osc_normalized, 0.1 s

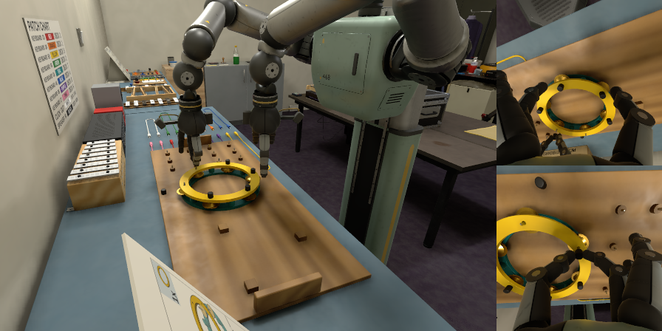R 575 -71 894, 0 -3 -100, -4 -100 3, 9, tips 0 -15 145, 23 80 144, 0 12 146, -23 80 144. L 429 76 922, -2 -3 -100, 47 88 -3, 100, tips 0 60 145, 23 -103 129, 0 -58 147, -23 -102 129. Base. Camera 769 685 1239, -39 -81 -43, -90 44 0

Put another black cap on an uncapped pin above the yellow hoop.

[-0.003, 0.007, -0.009, 0.000, 0.000, 0.000, 1.00, 0.000, 0.000, 0.000, 0.000, 0.000, 0.000, 0.000, 0.000, 0.000, 0.000, 0.000, 0.000, 0.000, 0.000, 0.000, 0.000, 0.000, 0.000, -0.60, 0.000, 0.000, 0.000, 0.000, 0.000, 0.000, 0.000, 0.000, 0.000, 0.000, 0.000, 0.000, 0.000, 0.000, 0.000]
